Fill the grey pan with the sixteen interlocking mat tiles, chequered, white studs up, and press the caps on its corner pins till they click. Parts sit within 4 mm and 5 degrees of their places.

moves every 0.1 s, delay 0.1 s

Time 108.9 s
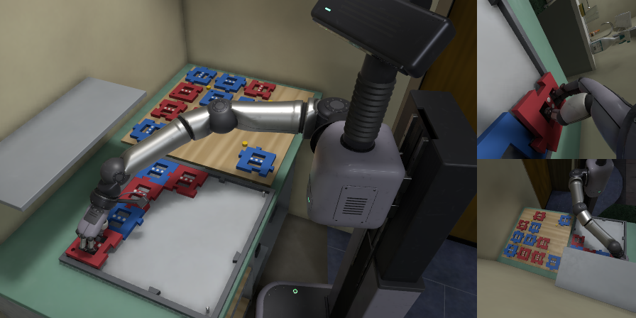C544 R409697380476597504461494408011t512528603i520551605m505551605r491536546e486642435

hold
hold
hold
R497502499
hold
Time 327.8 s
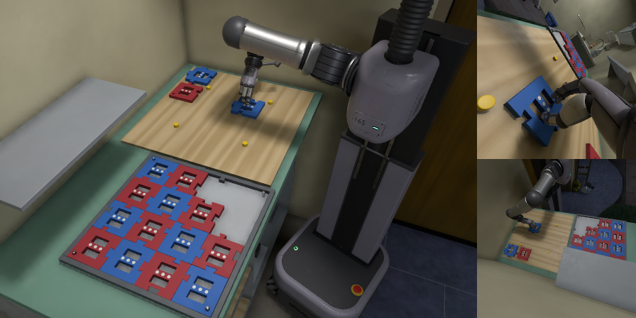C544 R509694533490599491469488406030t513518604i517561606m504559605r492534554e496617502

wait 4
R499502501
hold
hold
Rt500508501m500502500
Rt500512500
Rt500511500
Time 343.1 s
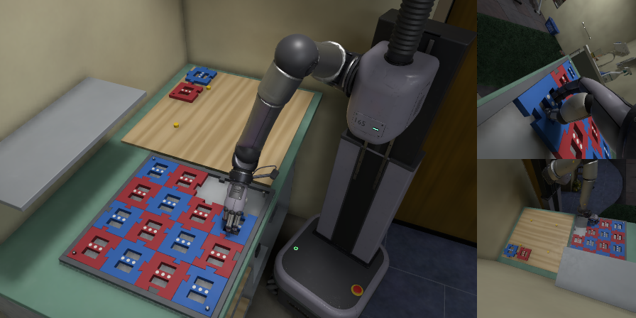C544 R497701398488599490475487404027t512524605i518563605m504562606r492534554e525592424

Rt501503501i500498500m500497500
hold
Rt501502500
Rt501501500
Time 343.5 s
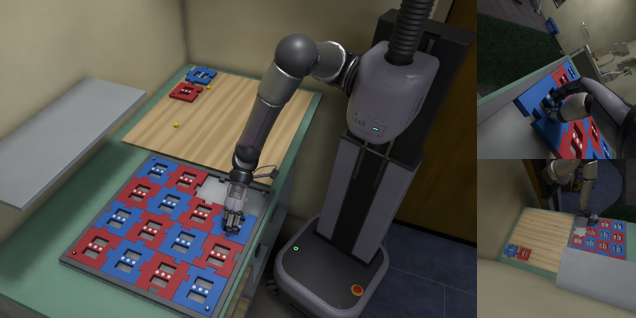C544 R497701398488599490475487404021t513527606i518561605m504559605r492534554e525592424

hold
Rt501501500
hold
Rt500502500
Rt500501500
R498501500
R498499500t501500500
R498496500
R498493500
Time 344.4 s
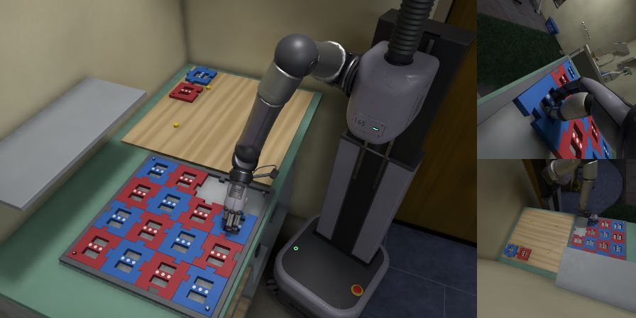C544 R497701398488599490475487404020t514528606i518561605m504559605r492534554e525592424

R498491499
R498490499
R496491503500501500500
R491492509500504500500
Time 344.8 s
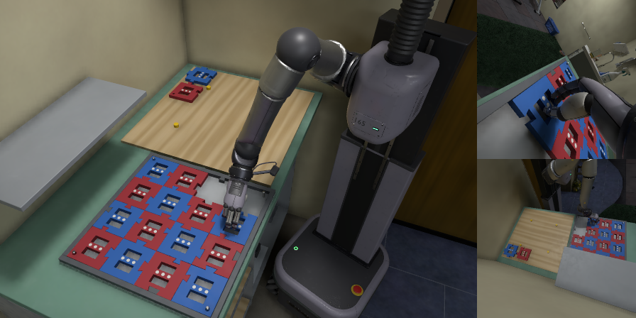C544 R497697398488599490475487404020t514528606i518561605m504559605r492534554e526589425

R483492518500507500500
R475492526500510500500
R468492535500513499500
R465493543500515499500e494488516
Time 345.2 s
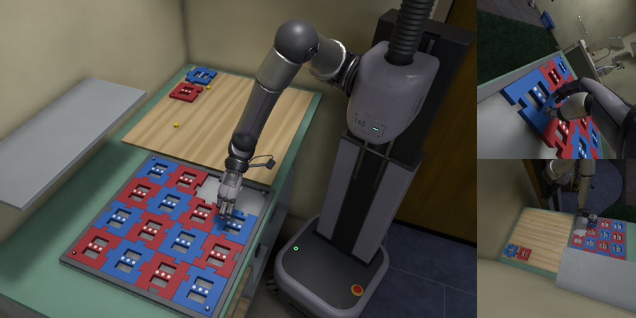C544 R490694406487599491466487407020t514528606i518561605m504559605r492534554e524586430

R463494548500516499500
R463496551500516500500
R464498553500517500500
R465500555500516500500
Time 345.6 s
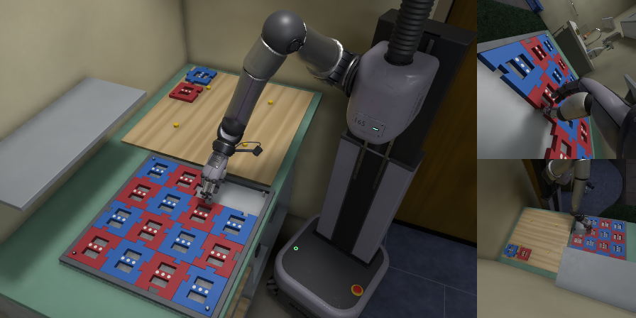C544 R479692422486599493449487415020t514528606i518561605m504559605r492534554e517585437

R466499556500516500500
R467498557500516500500
R468498558500516500500
R470500559500516500500
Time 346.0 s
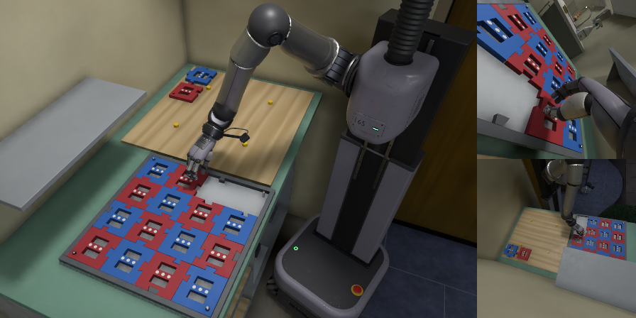C544 R470691438485599495436487424020t514528606i518561605m504559605r492534554e512585444

R472502559500515499500
R474504558500515499500e491500520
R475504558500515500500
R477503558501515500500
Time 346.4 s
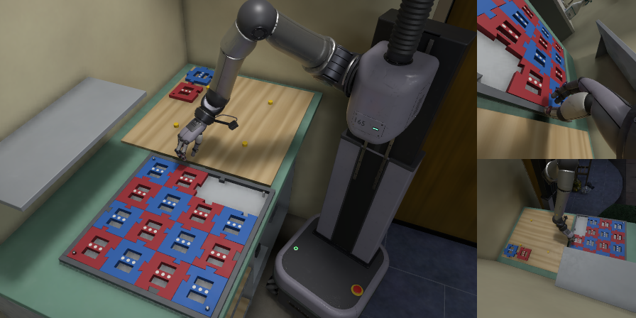C544 R460691460485599498423487438020t514528606i518561605m504559605r492534554e505587456

R478502558501515500500
R480502559500515500500
R482502559500515500500
R484503560500514500500
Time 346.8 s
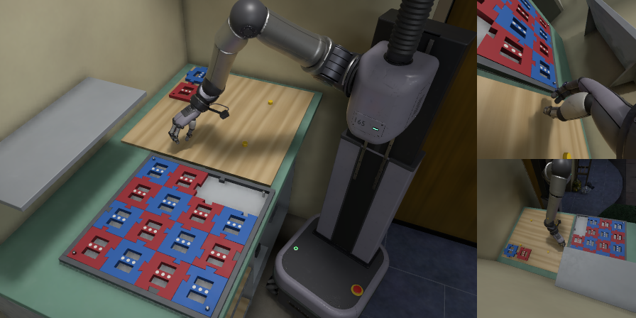C544 R454691479485599500414487451020t514528606i518561605m504559605r492534554e501590465

R486503561500514500500
R489503562500514500500
R491504563500514499500
R492504565500514499500
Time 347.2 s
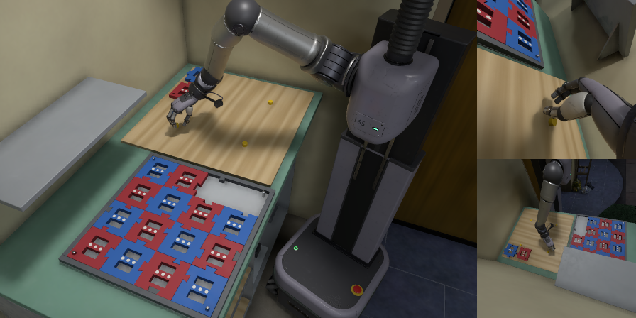C544 R451691499485599502407487466020t514528606i518561605m504559605r492534554e498593474

R493504566500514499500
R493503565501514500500
R496503564501514500500
R499503563501514500500
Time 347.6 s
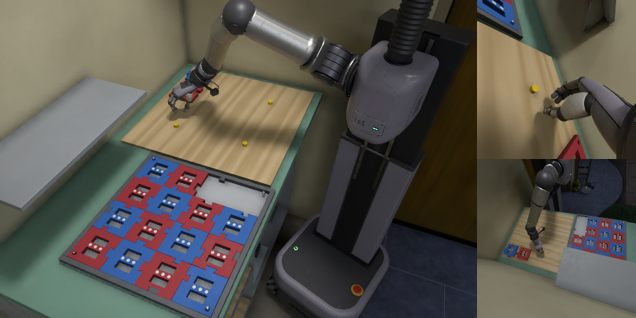C544 R449692520486599505403487481020t514528606i518561605m504559605r492534554e496597484

R503503564500514500500
R504502564500514500500
R505502563500514500500
R506502562500514500500
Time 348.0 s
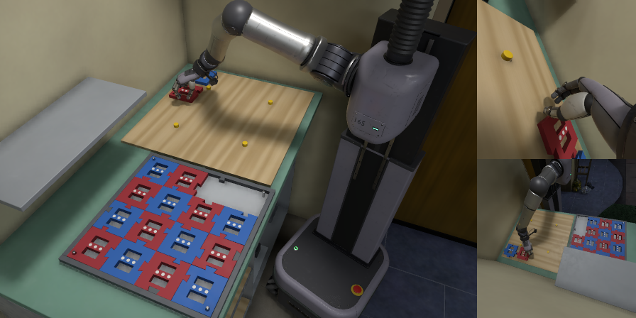C544 R451692541487599507401488496020t514528606i518561605m504559605r492534554e496602493

R508502562500514500500
R510502562500514500500
R512503562500514500500
R515503561500514500500
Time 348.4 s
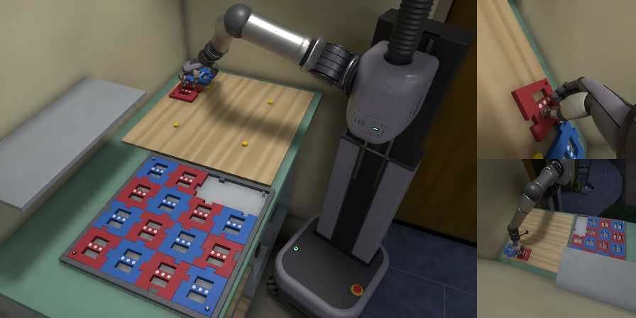C544 R455692561488599508402487512020t514528606i518561605m504559605r492534554e497609502

R516504558501513499500
R517504554501513499500
R515504547500511500500
R512504539500509500500
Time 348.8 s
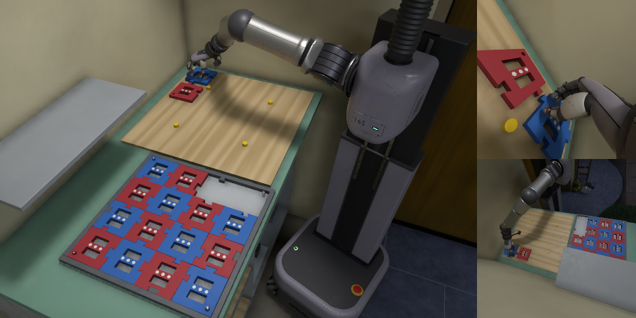C544 R461692579490599510404488526020t514528606i518561605m504559605r492534554e500616510

R507505528500506500500
R502507517
R499507508
R497507504
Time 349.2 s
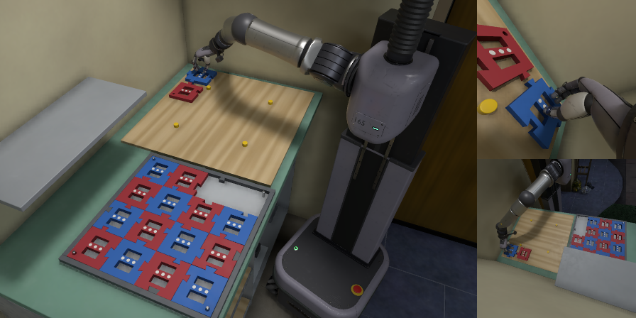C544 R463693586491599510406488531020t514528606i518561605m504559605r492534554e502620514

hold
hold
hold
hold
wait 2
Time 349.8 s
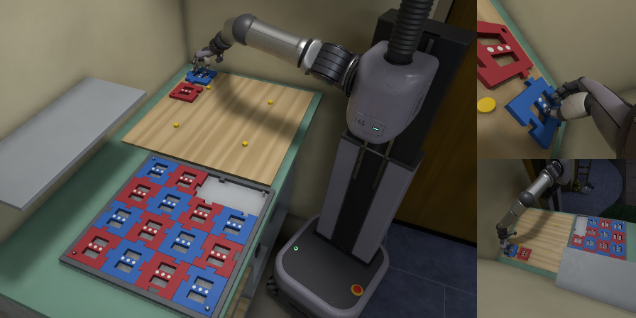C544 R463694586491599511406488531020t514528606i518561605m504559605r492534554e502620515

R498504501
hold
hold
R497503501
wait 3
Rt499502499m500502500
hold
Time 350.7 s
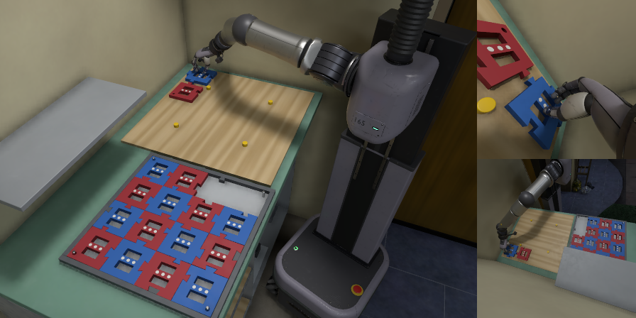C544 R463694586491599511406488531019t513530605i518561605m504561605r492534554e503620515

hold
Rt499501500
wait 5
R497507501
R497511500500501499500
R497515500
R496516500
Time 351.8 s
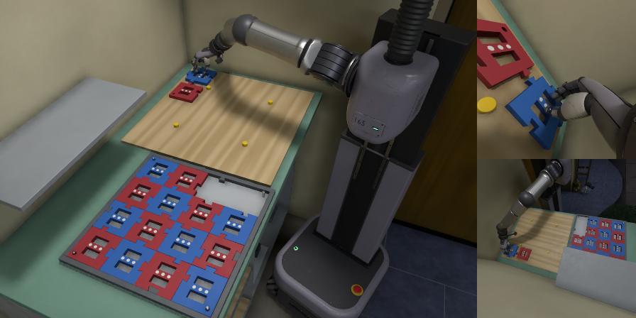C544 R463696586491599511406488532018t513531605i518561605m504561605r492534554e503621516

R497515500
R497513500
Rt500501499
hold
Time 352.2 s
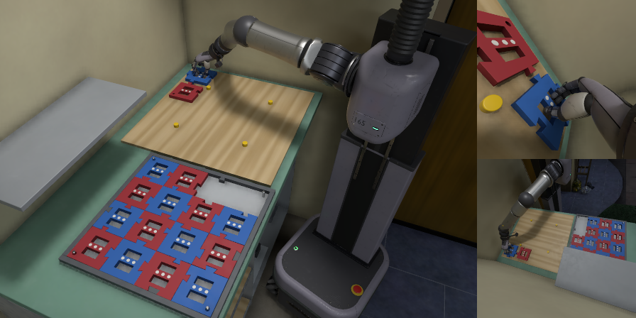C544 R463699586491599511406488532018t512530605i518561605m504561605r492534554e503622517

hold
Rt501502498
Rt501504498
Rt501505498
Rt501501501i500494501m500493500
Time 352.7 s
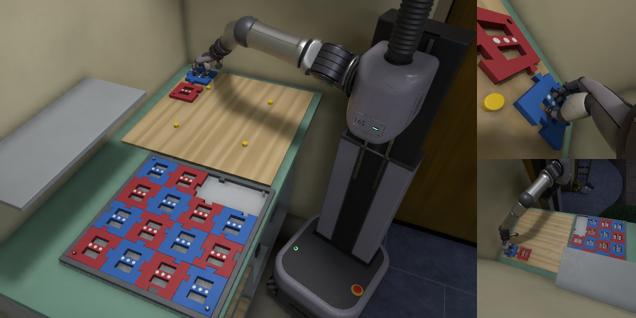C544 R463700586491599511406488532017t513532603i518561605m504561605r492534554e503622517

Rt503510498
Rt503510498i500493500m500493500
Ri500490498m499492499
Rt501509497i500489497m499491498
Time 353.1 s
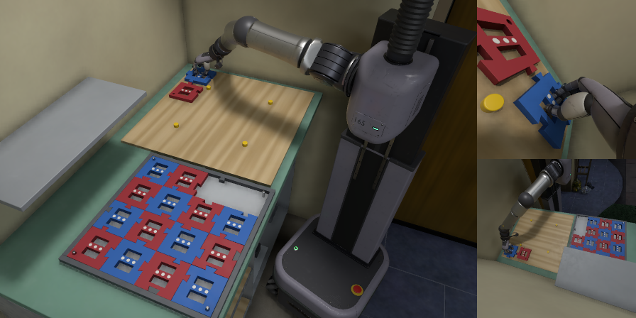C544 R462699586491599511406488532011t514534604i518558607m503558607r492534554e503622517

hold
Ri500491498
Rt500511497
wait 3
R499500501
R499495501
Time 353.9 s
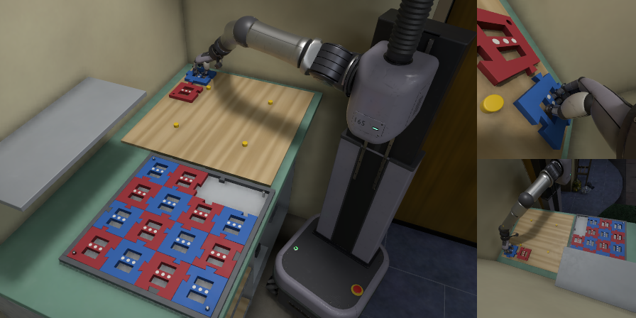C544 R462699586491599511406488532011t513533605i518557606m502556607r492534554e503622517

R499489501
R498483500
R496484494500498500500
R492488485500495500500e493478484
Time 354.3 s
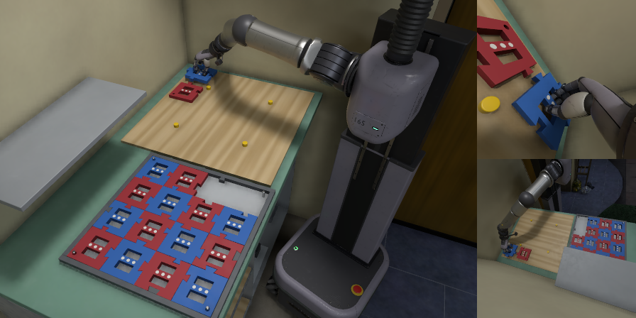C544 R463694585491599511406488532011t513532605i518556606m502555607r492534554e502620514

R489492473499492500500
R487493463499489500500
R485493452499487500500
R485494444499485500500
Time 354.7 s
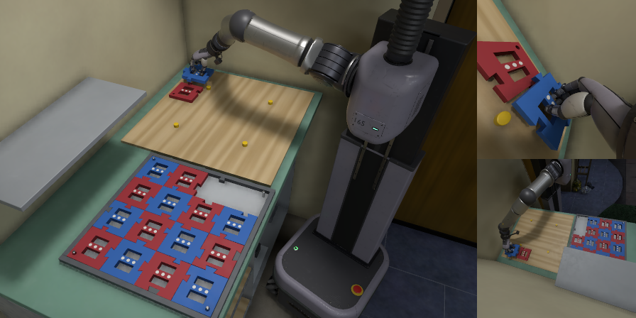C544 R460692577490599509404488524011t513532605i518556606m502555607r492534554e501615511

R486496441499485499500
R488499442499484499500
R489500443499484499500
R491501443499484499500
